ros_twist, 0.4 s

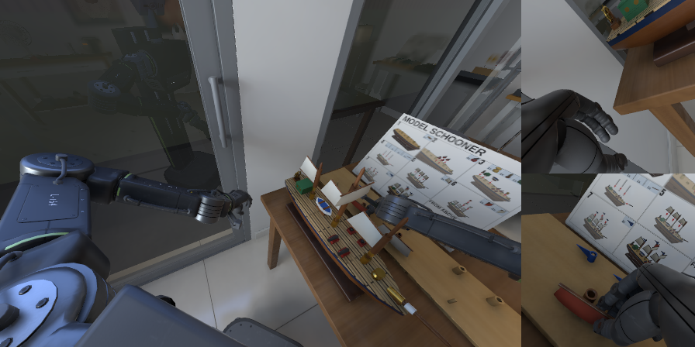R 604 -208 778, 17 20 -97, 85 -53 4, 0, tips 12 32 104, 21 45 106, 5 44 105, -8 33 49, -18 33 45. L 454 214 783, 17 -3 -98, -97 17 -17, 21, tips 13 -23 105, 19 -57 105, 5 -56 105, -8 -34 55, -18 -32 50. Base. Camera 131 29 1315, 67 26 -69, 35 -94 0

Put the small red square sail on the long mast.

right_twist: {linear: {x: -0.012, y: 0.021, z: 0.185}, angular: {x: 0.00, y: 0.00, z: 0.13}}
right_gripper: {position: 0.000}
right_thumb: {thumb_x: 0.000, thumb_y: 0.000, thumb_z: 0.000}
right_index: {index_x: 0.000, index_y: 0.000, index_z: 0.000}
right_middle: {middle_x: 0.001, middle_y: 0.003, middle_z: 0.000}
right_ring: {ring_x: 0.000, ring_y: 0.001, ring_z: -0.004}
right_little: {little_x: -0.001, little_y: 0.003, little_z: -0.001}
left_twist: {linear: {x: 0.000, y: 0.000, z: 0.000}, angular: {x: 0.00, y: 0.00, z: 0.00}}
left_gripper: {position: 0.021}
left_thumb: {thumb_x: 0.000, thumb_y: 0.000, thumb_z: 0.000}
left_index: {index_x: 0.000, index_y: 0.000, index_z: 0.000}
left_middle: {middle_x: 0.000, middle_y: 0.000, middle_z: 0.000}
left_ring: {ring_x: 0.000, ring_y: 0.000, ring_z: 0.000}
left_little: {little_x: 0.000, little_y: 0.000, little_z: 0.000}
cmd_vel: {linear: {x: 0.000, y: 0.000}, angular: {z: 0.000}}
